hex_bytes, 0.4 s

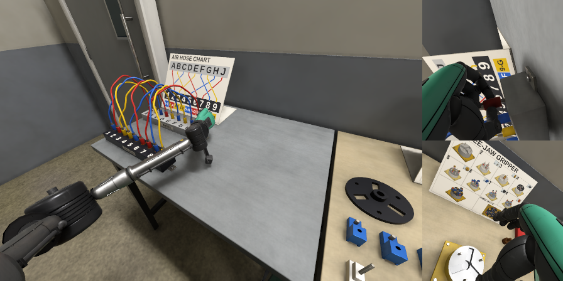R 536 66 -24, 0 100 1, 71 -1 70, 96, tips 15 -12 123, 21 106 124, 4 106 125, -13 107 122, -28 104 102. L -77 352 592, -54 35 77, -79 11 -60, 1, tips 16 -35 105, 19 -58 108, 6 -45 62, -10 -43 56, -22 -42 51. Base. Head 15 26. Camera 413, -3 61 79, 100 6 0

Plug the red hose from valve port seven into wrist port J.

80080080080080080000080080080080080080080080080080080080080080080086282B83F800800800FFF800800800800800800800800800800800800800800800800800800800800
